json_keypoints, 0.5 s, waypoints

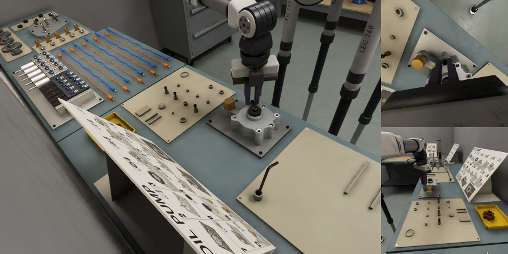R 544 114 67, -1 0 -100, -86 51 1, 15. Base. Camera 923 521 527, -28 -65 -71, -85 51 -13
{"arm": {"points": [544.6, 114.2, 187.2, 558.5, 105.2, 67.1, 528.8, 122.8, 67.3]}, "base": [0.0, 0.0, 0.000]}

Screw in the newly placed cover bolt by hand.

{"arm": {"points": [544.8, 113.9, 187.2, 555.0, 107.0, 67.1, 532.3, 120.7, 67.3]}}
